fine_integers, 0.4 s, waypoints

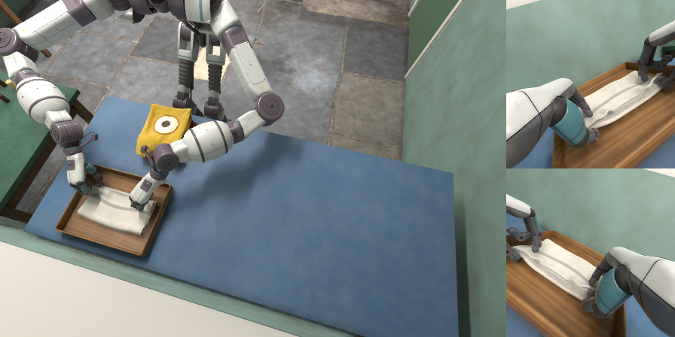R 852 -124 40, 19 26 -95, 96 13 23, 18, tips 21 32 153, 23 85 155, 9 55 92. L 861 89 37, 18 -26 -95, -94 23 -24, 15, tips 21 -33 153, 23 -83 155, 8 -54 93. Base. Camera 1040 615 1053, -38 -11 -92, -23 97 -2
85184,-12435,4023,-19899,-23508,-5049,1761,2088,3181,15300,2254,8479,15466,897,5486,9239,86118,8895,3732,18758,-24440,5040,1482,2135,-3318,15313,2278,-8264,15506,843,-5416,9272,0,0,0

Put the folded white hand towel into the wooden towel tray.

84910,-12447,4856,-19899,-23489,-4889,2527,2100,2538,15302,2189,9101,15475,895,5483,9247,85767,8910,4610,18738,-24374,4901,2047,2199,-2800,15318,2212,-8820,15390,838,-5413,9285,1,-5,-1
